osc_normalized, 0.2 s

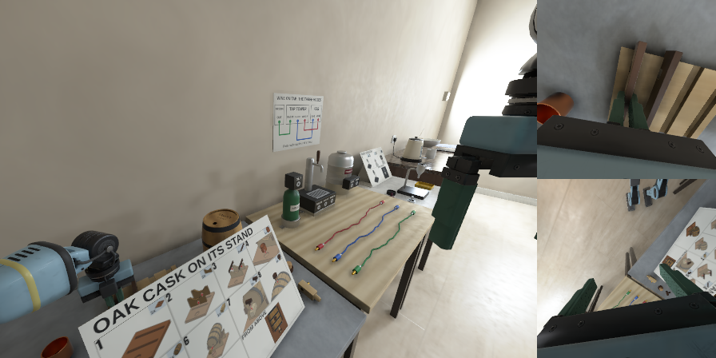R 354 -247 438, 0 0 -100, 0 100 0, 110. L 582 440 29, 0 1 -100, 63 -77 -1, 9. Base. Camera 181 0 565, 94 0 -34, 0 -100 0

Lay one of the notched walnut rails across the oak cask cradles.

[0.000, 0.000, 0.000, 0.000, 0.000, 0.000, -1.00, 0.000, 0.000, 0.006, 0.000, 0.000, 0.000, 1.00, 0.000, 0.000, 0.000]
